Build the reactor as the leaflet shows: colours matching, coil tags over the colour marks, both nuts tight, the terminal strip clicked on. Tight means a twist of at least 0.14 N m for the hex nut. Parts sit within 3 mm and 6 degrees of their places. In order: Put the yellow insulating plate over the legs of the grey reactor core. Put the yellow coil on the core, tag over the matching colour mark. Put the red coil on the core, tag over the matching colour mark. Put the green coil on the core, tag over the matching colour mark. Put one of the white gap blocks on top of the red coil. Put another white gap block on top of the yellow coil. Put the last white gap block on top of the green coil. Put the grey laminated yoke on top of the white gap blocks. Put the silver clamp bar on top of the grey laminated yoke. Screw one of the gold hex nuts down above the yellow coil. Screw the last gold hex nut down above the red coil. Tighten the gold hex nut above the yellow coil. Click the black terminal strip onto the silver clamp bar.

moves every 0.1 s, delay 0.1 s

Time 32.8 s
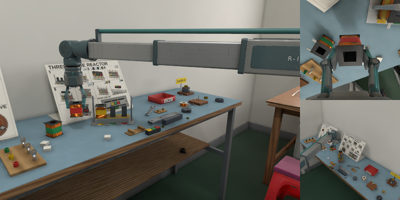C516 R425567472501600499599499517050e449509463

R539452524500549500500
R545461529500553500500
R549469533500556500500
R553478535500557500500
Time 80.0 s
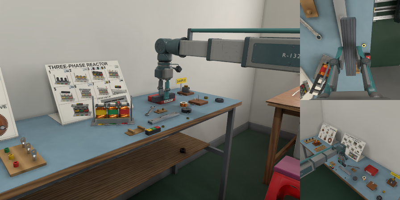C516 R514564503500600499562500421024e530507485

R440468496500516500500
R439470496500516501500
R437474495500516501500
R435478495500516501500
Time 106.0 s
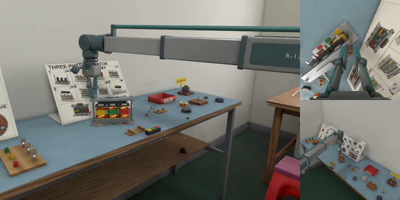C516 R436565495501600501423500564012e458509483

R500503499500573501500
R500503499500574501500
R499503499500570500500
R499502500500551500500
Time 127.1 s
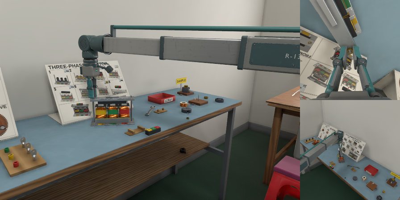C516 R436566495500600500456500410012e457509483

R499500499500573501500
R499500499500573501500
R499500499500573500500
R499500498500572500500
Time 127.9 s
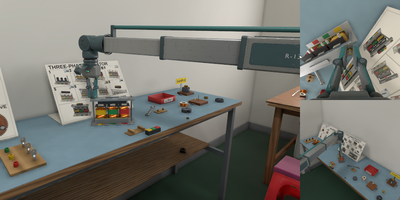C516 R436566495501600501412500547012e458509483

R499500499500573501500
R499500499500572501500
R499500499500572501500
R499499499500569501500
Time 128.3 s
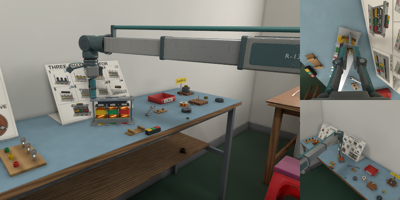C516 R436566495501600501473500596012e458509483

R499499499500550500500
R499499499500529500514
R499499499500512500508
hold
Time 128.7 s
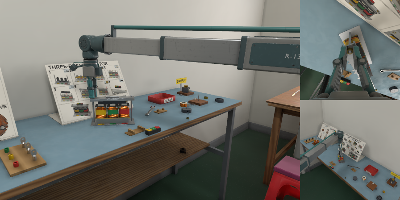C516 R436566495501600500525500597012e458509483

hold
hold
hold
R500500500500479500500
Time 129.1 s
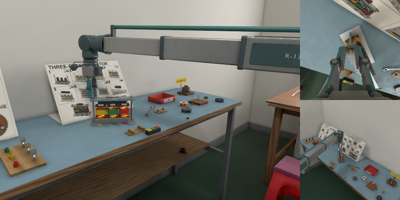C516 R436565495501600500527500596020e458509483

R500501500500458500500
R500501501500441500500
R500501501500435500500
R500500501500433500500
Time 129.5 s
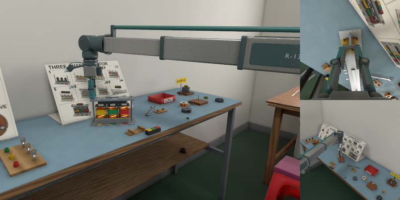C516 R436566495501600501474499597020e458509483

R500500500500432500500
R500500500500432500500
R499500501500432500500
R499500501500432500500
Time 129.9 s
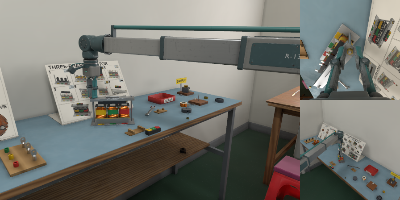C516 R436566495500600501415499552020e458509483

R500500501500432500500
R500501500500433499500
R500501500500433499500
R499501499500432499500
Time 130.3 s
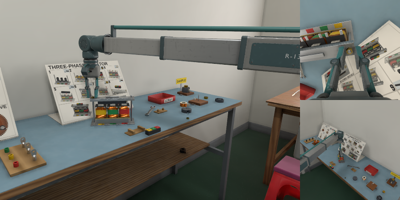C516 R436566496500600501402500479020e458509483

R499500500500432500500
R500500500500432500500
R500500500500432500500
R501500500500432500500
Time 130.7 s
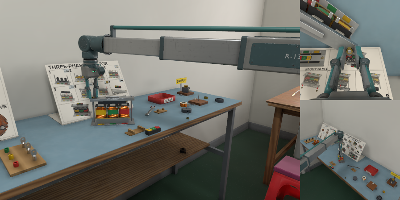C516 R436566496499600501444500417020e457510483

R500500500500432500500
R500499500500432500500
R500499500500432500500
R500500500500433500500
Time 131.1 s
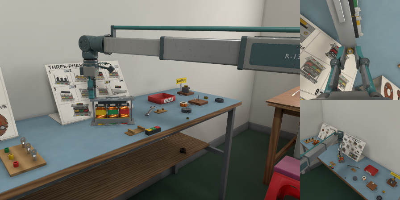C516 R436566496499600500517500401020e458509483

R500500500500436500500
R500501500500454500500
R500500500500474500500
hold
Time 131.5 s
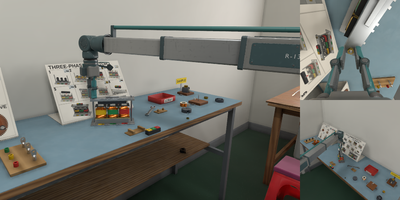C516 R436566495499600499567500426020e458510483

R500500500
hold
R500500500500500500480
hold
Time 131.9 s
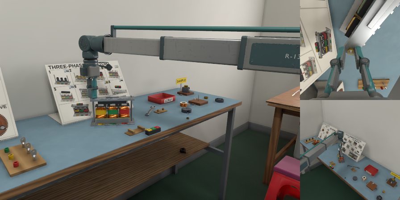C516 R436566495499600499569500428020e458509483

hold
hold
hold
hold
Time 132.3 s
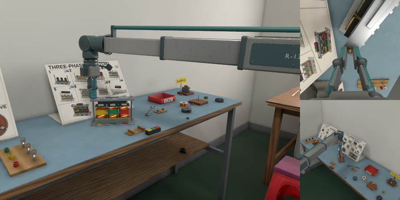C516 R436566495499600499569500428012e458510483

hold
hold
R499500501501523500500
R499500501501546500500
R499500501501564500500
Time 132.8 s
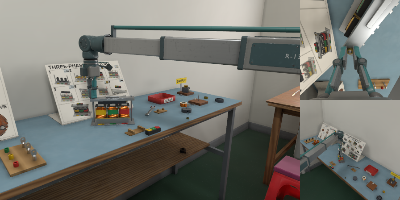C516 R436566495499600499561500421012e458510483

R499500501500570500500
R499500501500573500500
R499500501500574500500
R499501501500574500500
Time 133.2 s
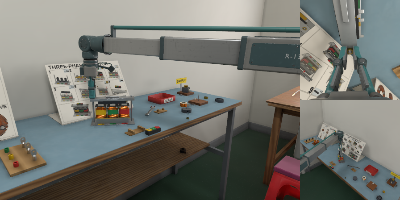C516 R436566495499600500488500401012e457510483

R499501501500574500500
R499501501500574501500
R499501501501574501500
R499501500501574500500
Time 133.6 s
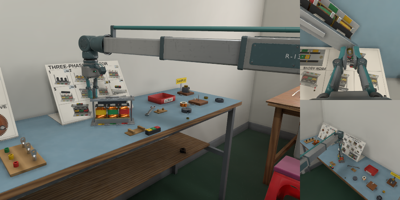C516 R436566496500600501419500441012e458510483

R499501500500573500500
R499501500500573501500
R500501501500573501500
R499501501500574501500
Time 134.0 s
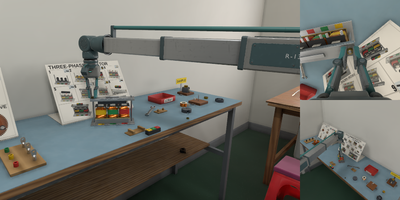C516 R436566496500600501402500519012e458510483

R499501501500574500500
R499501501500574500500
R499501501501570500500
R499501501501551500500
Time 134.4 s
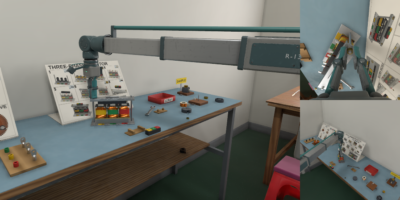C516 R436566495501600500448500585012e458510484

R499501501501528500514
R499501501501511501508
hold
R499501501500501500500
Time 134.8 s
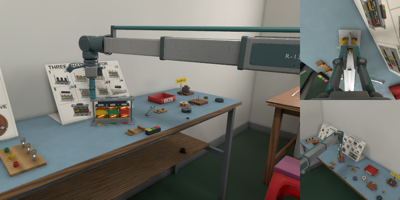C516 R436566496501600501480499598017e458510483

hold
hold
hold
R502487499500498500500
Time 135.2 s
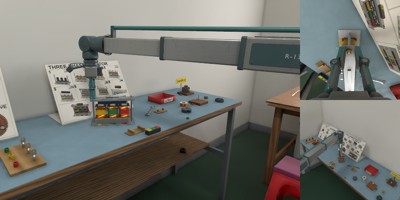C516 R436566496501600500480500598020e458510484

R507474500500494500519
R523467503500483500500
R542471507500472500500
R557479511500461500500
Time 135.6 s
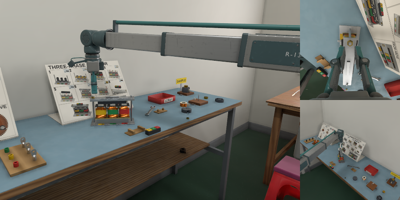C516 R442558496501600501466500594026e463502484

R565487514500454500500
R566494514500448500500
R565499513500444500500
R563502511500441500500
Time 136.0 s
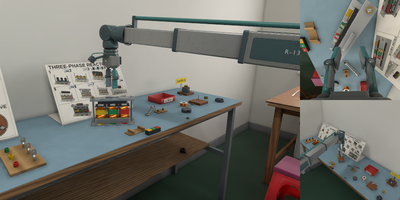C516 R463555501500600501421499562039e484500487

R561504510500440500500
R559505509500440499500
R558505510500440499500
R557506509500439499500
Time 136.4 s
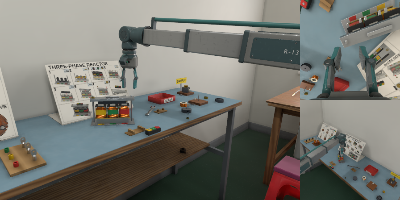C516 R482556504499600501400499499039e502501489

R555507509500439500500
R553510508500439500500
R552513508501439500500
R553516508501440499500
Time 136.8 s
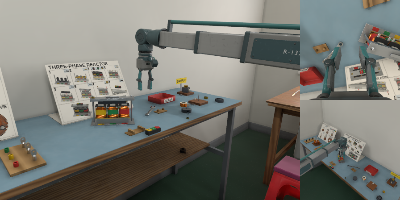C516 R500559507499600501423499436039e519504490

R554517507501440499500
R555518507500440499500
R555520507500439499500
R556522509500439500500
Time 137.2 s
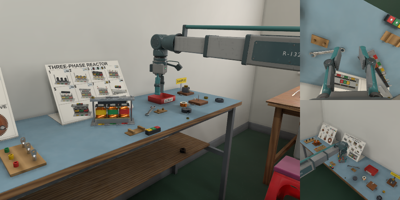C516 R518565509499600500480500402039e535509491

R556525509500439500500
R558530509500441500500
R558534508500444499500
R553539507501450499500
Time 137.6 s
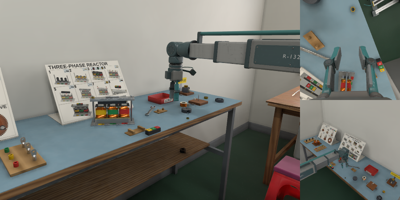C516 R536574512499600499545500410039e552517493

R545541506501457499500
R533540505500466500500
R523535504500474500500
R513524502500484500500
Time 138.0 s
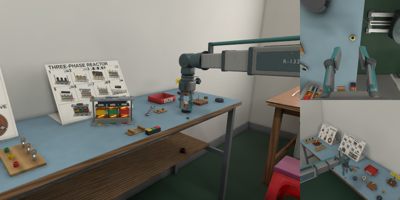C516 R549587514499600499578500437039e563528494

R506513501
hold
hold
hold
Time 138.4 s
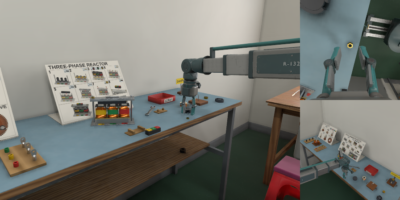C516 R550590514499600499582500443039e565530494

R500507500500501500500
R501513501500502500500
R501517501
R500515501500502500500
R500512501
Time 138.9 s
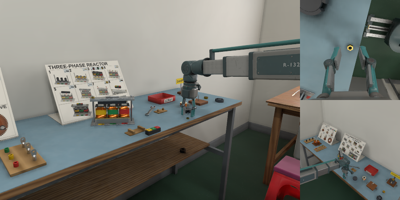C516 R551594514499600499581500441039e565534494

R499508502
R500505501
hold
hold
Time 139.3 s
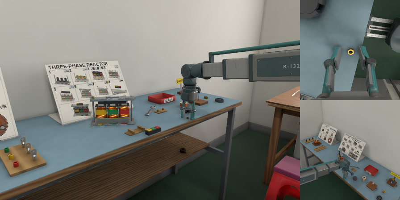C516 R550597515499600499580500440039e565536494

R500500500500500500461
hold
hold
hold
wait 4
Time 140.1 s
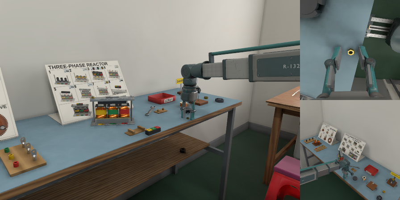C516 R550597515499600499580500440028e565536494

hold
hold
hold
hold
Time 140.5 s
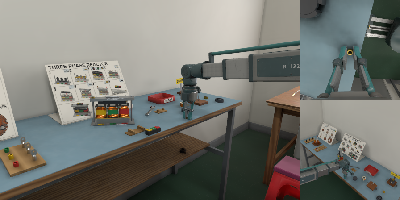C516 R550597515499600499580500440012e565536494

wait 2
R500491500
R499481500
R499470501
R500465501
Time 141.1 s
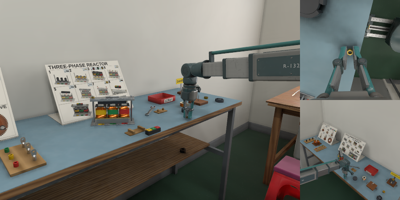C516 R550593515499600499580500440012e565532494

R500472501
hold
hold
hold
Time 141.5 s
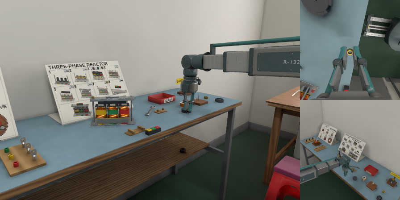C516 R550585515499600499580500440012e565526494

hold
R496485500500496500500
R490471499500491500500
R478459496500485500500
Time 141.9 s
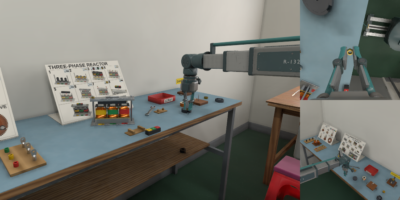C516 R550583515499600499581500442012e564523494

R467456492500480500500
R457461491500477500500
R452467491500475500500
R452474492500474500500
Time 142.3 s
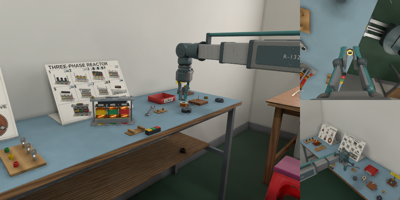C516 R539569513500600500592500461012e553512493

R454477493500474500500
R455480494500474500500
R455482494500475500500
R454485493500475500500
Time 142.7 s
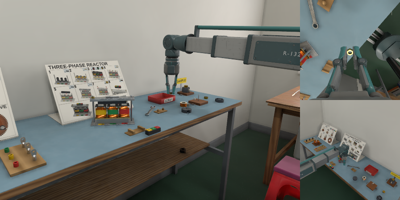C516 R524562511500600500599500490012e539506492

R453489491499475500500
R451492489499475500500
R449495488500474500500
R446495488500474500500
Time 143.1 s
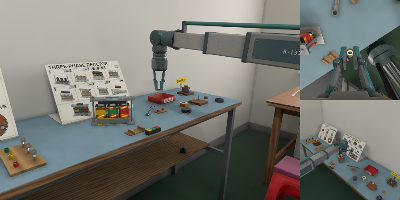C516 R508558508501600499598499518012e524503490

R443496489500475500500
R442498490500477500500
R444501490500479501500
R455509492500484501500
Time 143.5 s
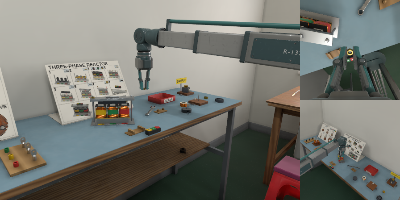C516 R490557504501600500590499545012e507502488

R468515495500489501500
R482514497
R492509499500497500500
hold
